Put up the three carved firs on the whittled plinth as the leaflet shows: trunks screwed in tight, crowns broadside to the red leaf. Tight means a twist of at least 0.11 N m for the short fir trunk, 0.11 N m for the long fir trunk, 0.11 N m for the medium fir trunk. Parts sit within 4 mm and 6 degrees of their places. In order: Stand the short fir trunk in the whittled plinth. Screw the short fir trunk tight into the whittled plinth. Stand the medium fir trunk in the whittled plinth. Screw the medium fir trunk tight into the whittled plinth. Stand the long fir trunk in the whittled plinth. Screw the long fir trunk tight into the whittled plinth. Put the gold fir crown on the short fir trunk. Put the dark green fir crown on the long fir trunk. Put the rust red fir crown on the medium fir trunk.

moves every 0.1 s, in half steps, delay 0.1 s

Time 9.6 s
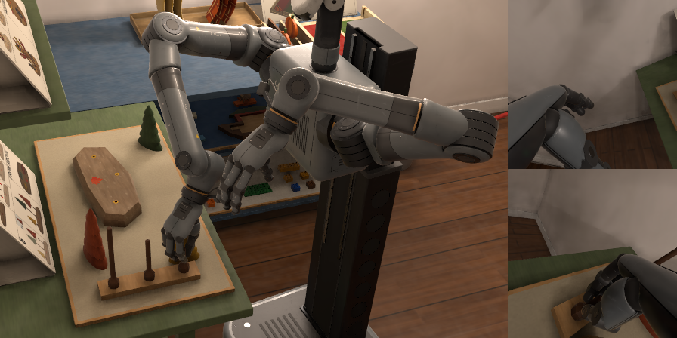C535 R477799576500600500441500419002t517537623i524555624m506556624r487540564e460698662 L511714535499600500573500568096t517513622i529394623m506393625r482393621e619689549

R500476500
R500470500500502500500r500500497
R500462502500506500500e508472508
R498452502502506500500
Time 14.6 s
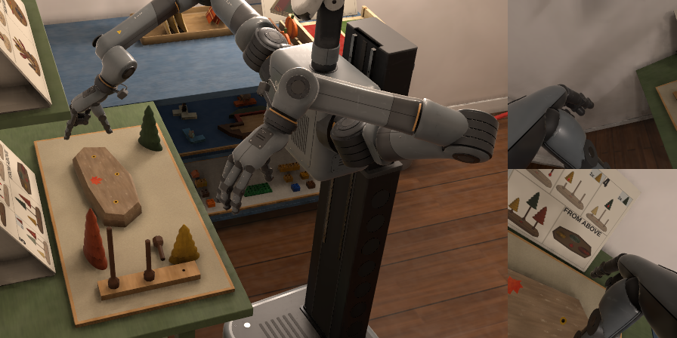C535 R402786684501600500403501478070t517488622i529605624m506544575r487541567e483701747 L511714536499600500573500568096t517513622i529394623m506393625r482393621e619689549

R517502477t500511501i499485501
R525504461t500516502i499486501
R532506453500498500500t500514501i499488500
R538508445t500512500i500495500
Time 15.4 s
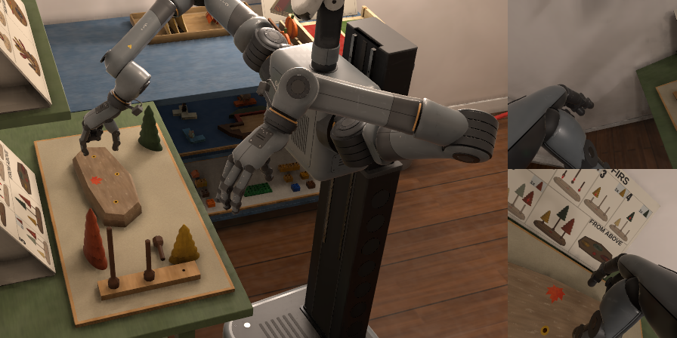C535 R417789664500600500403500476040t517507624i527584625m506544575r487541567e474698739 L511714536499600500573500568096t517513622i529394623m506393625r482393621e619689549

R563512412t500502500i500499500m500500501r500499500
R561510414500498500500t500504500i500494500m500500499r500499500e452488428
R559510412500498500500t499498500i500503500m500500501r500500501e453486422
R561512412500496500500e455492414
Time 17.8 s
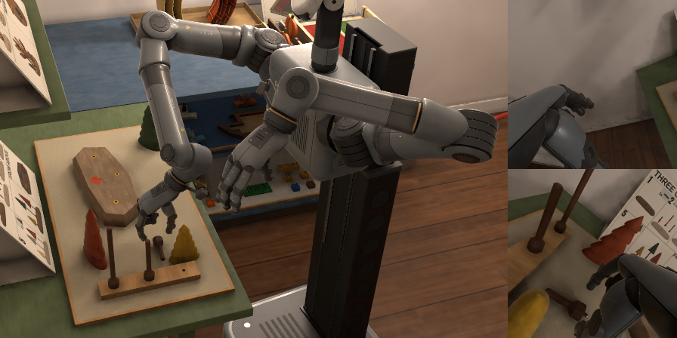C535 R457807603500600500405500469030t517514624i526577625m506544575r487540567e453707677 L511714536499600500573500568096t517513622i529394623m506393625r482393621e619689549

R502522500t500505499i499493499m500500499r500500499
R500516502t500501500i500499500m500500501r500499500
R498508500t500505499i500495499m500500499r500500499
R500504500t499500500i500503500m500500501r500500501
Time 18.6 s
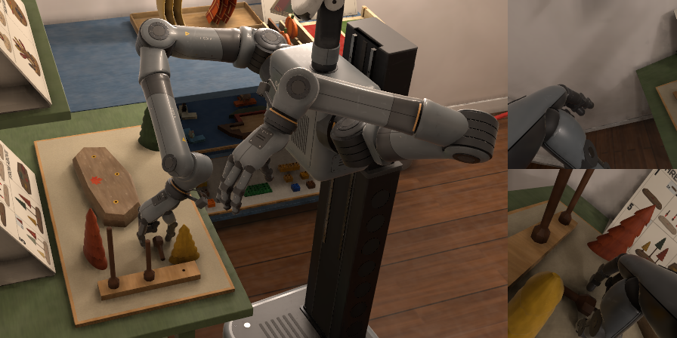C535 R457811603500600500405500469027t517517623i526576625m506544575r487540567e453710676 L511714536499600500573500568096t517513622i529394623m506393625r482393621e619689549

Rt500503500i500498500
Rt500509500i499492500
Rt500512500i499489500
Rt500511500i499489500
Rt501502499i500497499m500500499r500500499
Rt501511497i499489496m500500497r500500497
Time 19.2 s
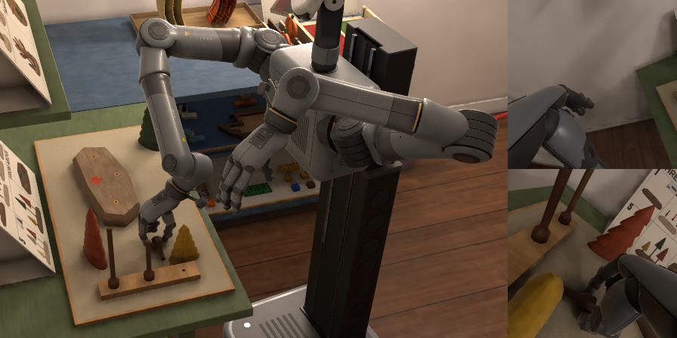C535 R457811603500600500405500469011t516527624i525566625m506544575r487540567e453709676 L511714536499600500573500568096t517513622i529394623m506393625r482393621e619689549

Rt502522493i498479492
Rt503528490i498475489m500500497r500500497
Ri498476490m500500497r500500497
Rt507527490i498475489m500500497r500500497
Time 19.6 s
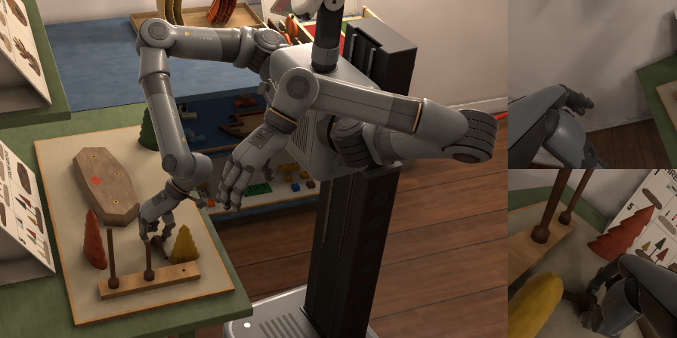C535 R457811603500600500405500469007t514530622i525563624m506544572r487540564e453709676 L511714536499600500573500568096t517513622i529394623m506393625r482393621e619689549

Rm500500497r500500497
Rm500500497r500500497
Rm500500497
Rm500500497r500501497
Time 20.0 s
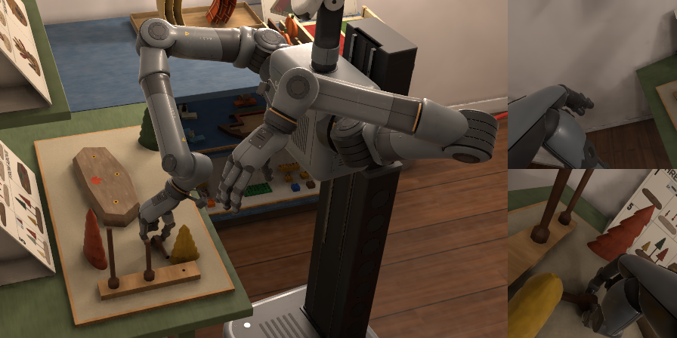C535 R457811603500600500405500469007t513530622i525563624m506544568r487540560e453709676 L511714536499600500573500568096t517513622i529394623m506393625r482393621e619689549

R500498500
R500492500t508526490m500500497r500501498
R500486502
R502482510t509526490m500501498r500501499
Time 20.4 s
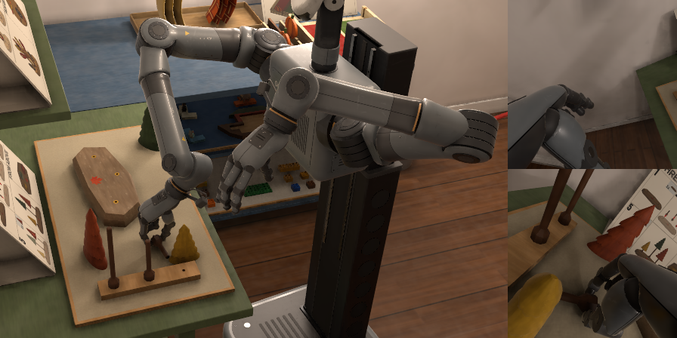C535 R457810603500600500405500469007t513530622i525563624m506544565r487541558e453708677 L511714535499600500573500568096t517513622i529394623m506393625r482393621e619689549

R503482520
R507488532500504500500
R509496542500506500500
R508498550500508500500
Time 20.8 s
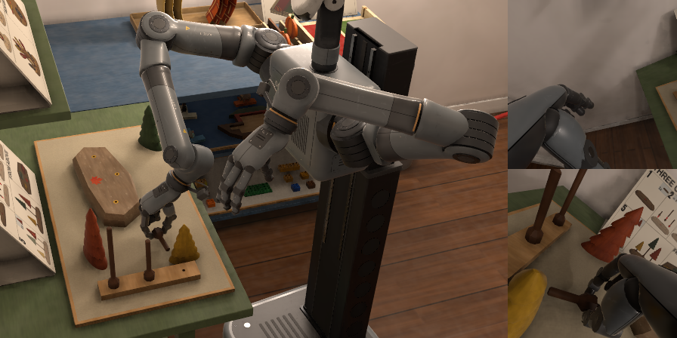C535 R458807608500600500404500471008t514530622i525563624m506545563r486542557e453706682 L511714535499600501573500568096t517513622i529394623m506393625r482393621e619689549

R508500556500510500500
R510500558500510500500
R510500560500510500500
R510500558502510500500
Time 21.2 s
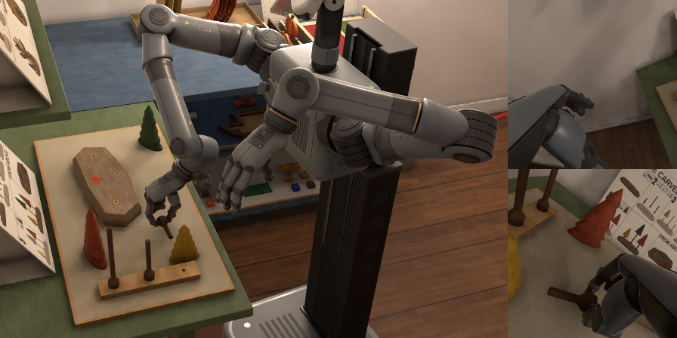C535 R460807621500600500402500478008t514530623i525563624m506545563r486542557e453704690 L511714536499600501573500568096t517513622i529394623m506393625r482393621e619689549

R510500556502510500500
R508502550500510500500
R507504540500508500500
R505510530502506500500
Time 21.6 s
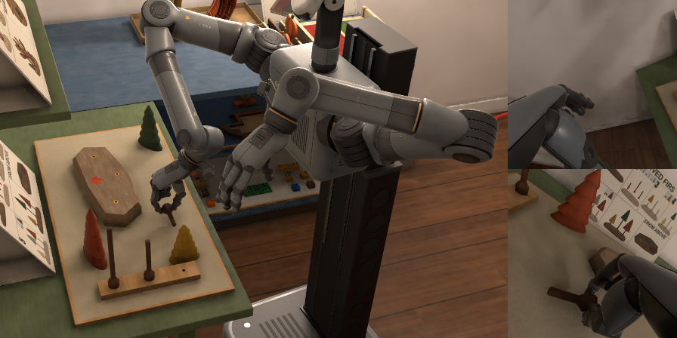C535 R462807632500600499401500485008t515530623i525563624m506545563r486542557e453704697 L511714536499600501573500568096t517513622i529394623m506393625r482393621e619689549

R503516520t509526490
R502516510500502500500 L500500500
R502512502
hold
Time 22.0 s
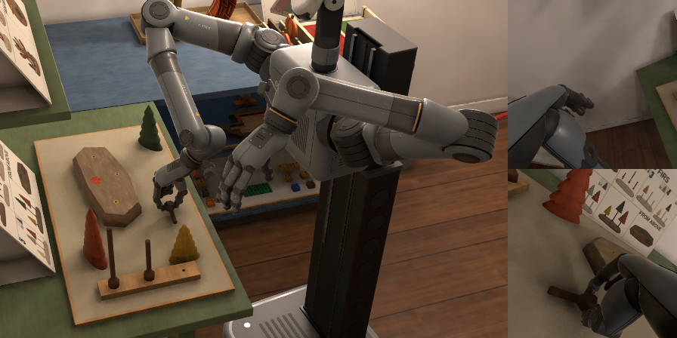C535 R463810636500600500401500488008t516530623i525564624m506545563r486542557e453706697 L511714536499600500573500568096t517513622i529394623m506393625r482393621e619689549

R500502500
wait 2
Rt505521493i498480492
Rt502507498i499493498
Rt500499500i500501500
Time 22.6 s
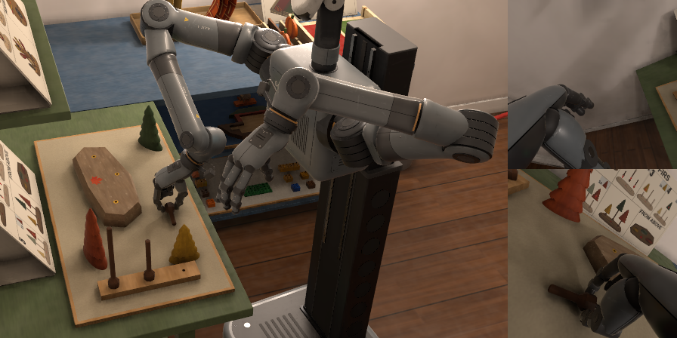C535 R463811636499600500401499488009t516529623i525564624m506545563r486542557e453706697 L511714536499600500573500568096t517513622i529394623m506393625r482393621e619689549

Rt500499500i500501500
Rt500499500i500502500
Rt500498500i500502500
Rt501493500i501506500m500500502r500499501
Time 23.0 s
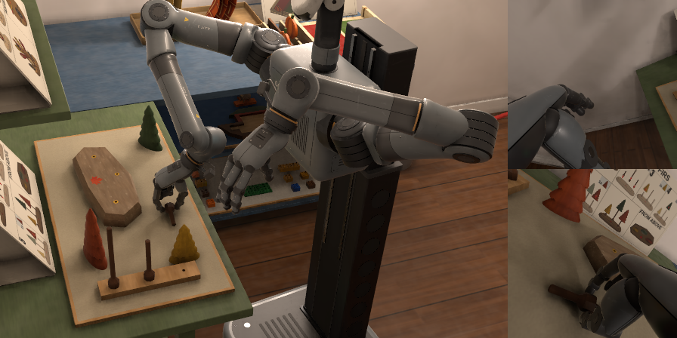C535 R463811636499600500401499488012t516527623i525567624m506545563r486542557e453706697 L511714536499600500573500568096t517513622i529394623m506393625r482393621e619689549

Rt501488500i501511500m500499505r500499505
Rt501491501i501509501m500498507r500498506
Ri500504501m500499508r500498506
Rm500500506r500499505
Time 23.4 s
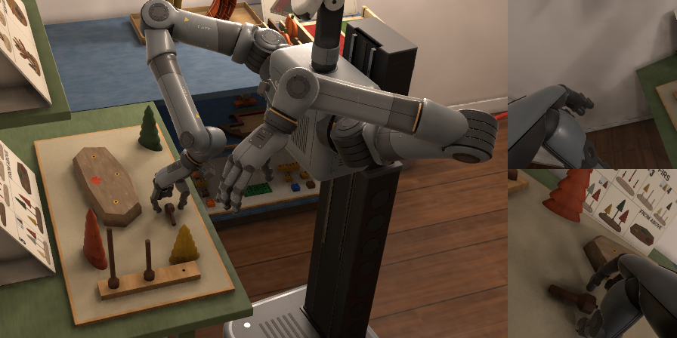C535 R463811636499600500401499488027t517517624i526577625m506543570r487540563e453706697 L511714536499600500573500568096t517513622i529394623m506393625r482393621e619689549

Ri500499500m500501504r500500504
hold
Rm500500501
R500500500502500500500i500501500m500500501
R500498498510498500500
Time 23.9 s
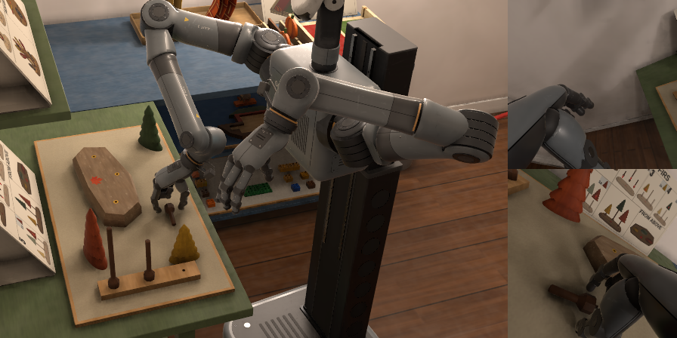C535 R463811636499600500401500488027t517517624i526576625m506544574r487540566e453706697 L511714536499600500573500568096t517513622i529394623m506393625r482393621e619689549

R500498496518496503500
R498498494528494505500
R500496492532492505500
R500498492528494503500
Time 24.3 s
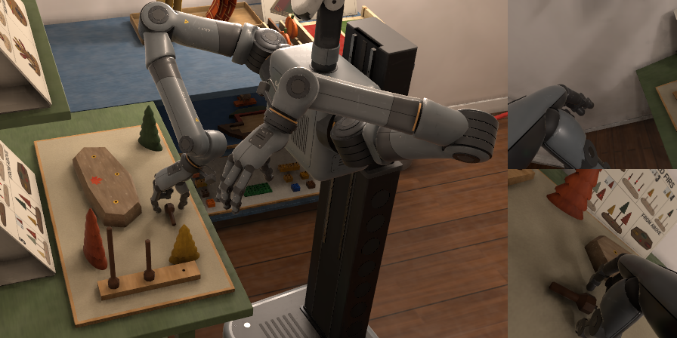C535 R463810636497599516401499484027t517517624i526576625m506544575r487540566e452705688 L511714536499600500573500568096t517513622i529394623m506393625r482393621e619689549

R500500496522496503500
R500500498520496505500
R500498498518496505500
R500500496518494505500
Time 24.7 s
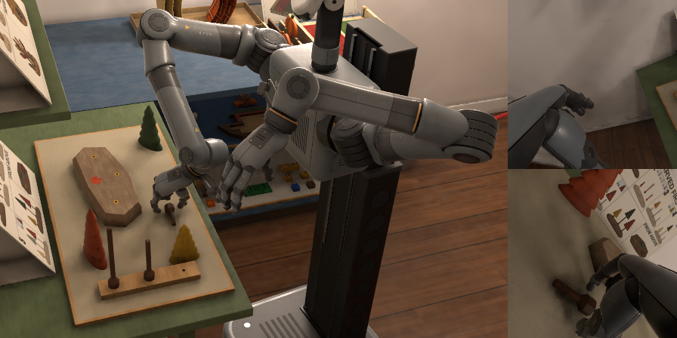C535 R463810635493594533402500480027t517517624i526576625m506544575r487540566e453706679 L511714536499600500573500568096t517513622i529394623m506393625r482393621e619689549

R500500496518494503500
R500502496520496505500
R500502498520496505500
R500504496526494507500
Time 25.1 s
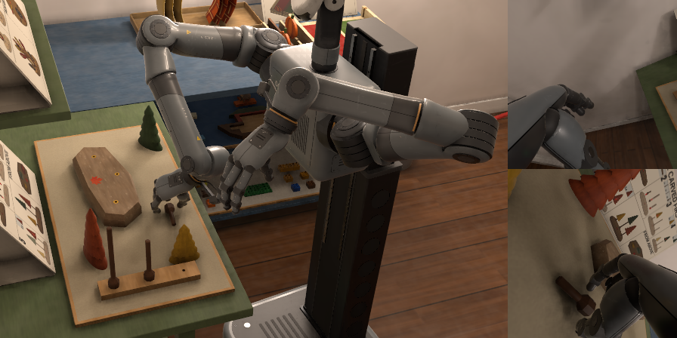C535 R463810635489588546403500477027t517517624i526576625m506544575r487540566e454707672 L511714536499600500573500568096t517513622i529394623m506393625r482393621e619689549

R500504494532492507500
R502504494534492509500
R502506494532494509500
R500506496526494509500
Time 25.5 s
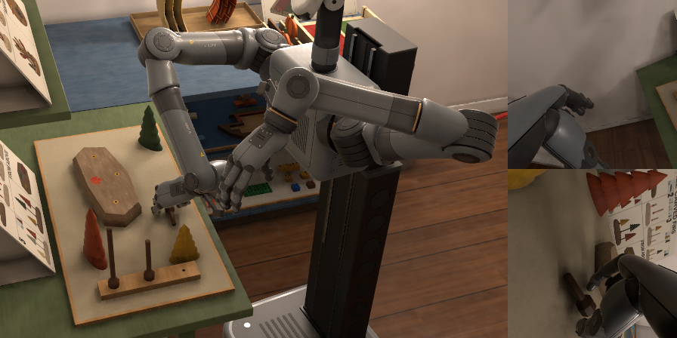C535 R462810634481574564404500472027t517517624i526576625m506544575r487540566e458711659 L511714536499600500573500568096t517513622i529394623m506393625r482393621e619689549

R500506498520494507500
hold
hold
R500504502500500498500
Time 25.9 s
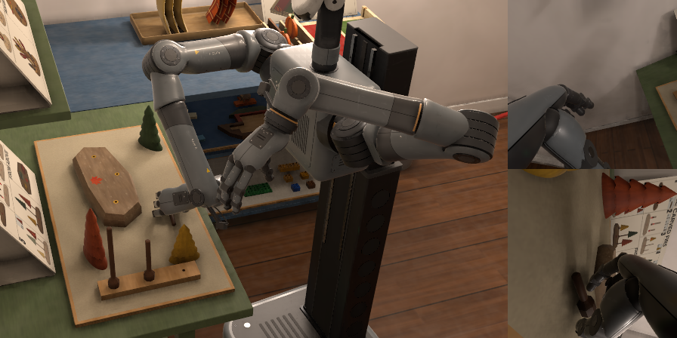C535 R462810634476565572405499469027t517517624i526576625m506544575r487540566e460713655 L511714536499600500573500568096t517513622i529394623m506393625r482393621e619689549

hold
Rt500504500i500497500
R498506504t500509500i499492500
R498508504t500513500i499488500
Rt500512500i499488500
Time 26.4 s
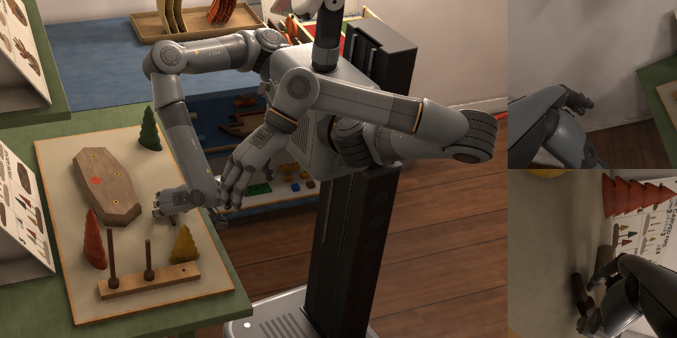C535 R462810634476565572405499469018t517524624i526573625m506544575r487540566e460713655 L512714535499600500573500568096t517513622i529394623m506393625r482393621e619689549

R502508506500500496500t500505500i499491500
Rt500503500i499490499
Rt500503499i499491498
Rt501511497i499483495m500500498r500500498
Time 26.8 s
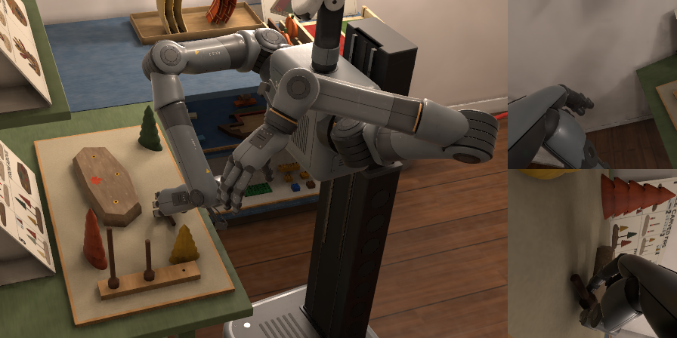C535 R462810633475565572405499468011t517530624i526571626m506544575r487540566e460713655 L512714535499600500573500568096t517513622i529394623m506393625r482393621e619689549

R504508508t502519494i498475492m500500497r500500497
R504502508t503522492i498471490
R504492506t503524490i497469488m500500497r500500497
R502480504t505524490i498471489m500500497r500500497
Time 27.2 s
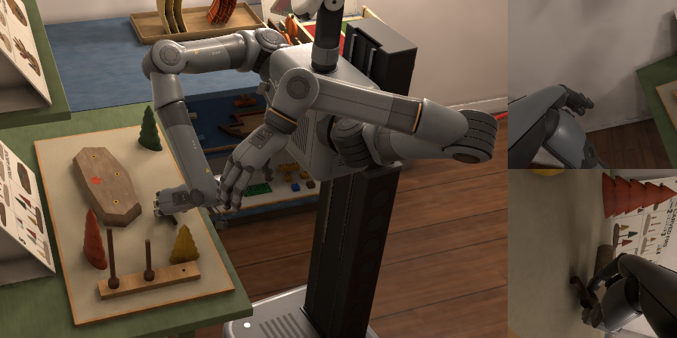C535 R462810635476565572405500469006t514533623i525566625m506544572r487540563e460713656 L511714536499600500573500568096t517513622i529394623m506393625r482393621e619689549

R500470500t505518494i498480493m500500497
R500464500t506510497i499488496m500500497r500500497
R498456500t506508498i499491497m500500497e508452504
R500448500t505508498i499492498m500500497r500501497e516440499
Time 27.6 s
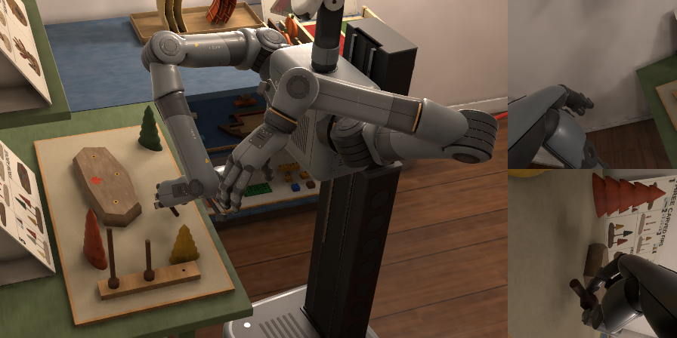C535 R462802635477565572405501469008t516531623i525566625m506544568r487540560e460705657 L511714536499600500573500568096t517513622i529394623m506393625r482393621e619689549

R498446502500502500500t503510497m500500497e510446512
R486464514490512498500t502512497i499490498m500500497r500501498
R471486525478522493500t502514496i499487496r500501498
R463496533474526493500t502511497i499488497m500501498
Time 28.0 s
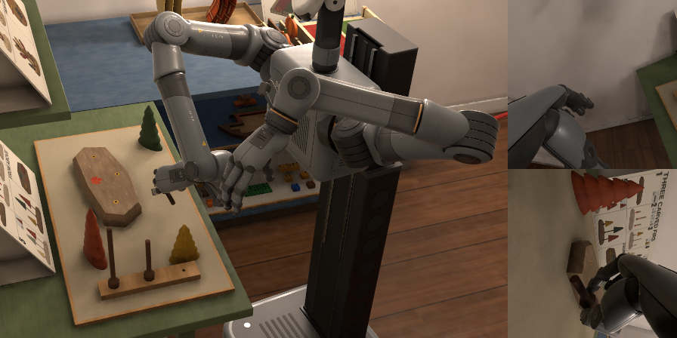C535 R459794637484572568403500477008t517532623i525567625m506544564r487542557e459697666 L512714535499600501573500568096t517513622i529394623m506393625r482393621e619689549

R463498535474528495500i499489497r500501499
R465498533472528497500
R467498531472528499500t502510497r500501500e485500586
R467498533474526499500
